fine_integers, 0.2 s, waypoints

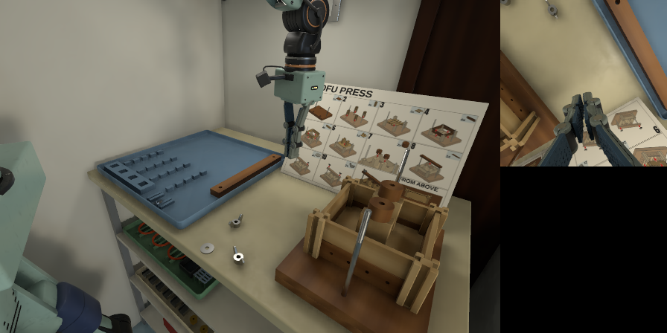R 595 42 144, 0 0 -100, -4 100 0, 3. Base. Camera 232 -384 382, 45 77 -46, 87 -49 2
59502,4224,14388,-695,31378,-66,345,0,0,0

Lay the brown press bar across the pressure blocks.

58392,9145,12588,-2479,31363,1,673,-14,-19,0
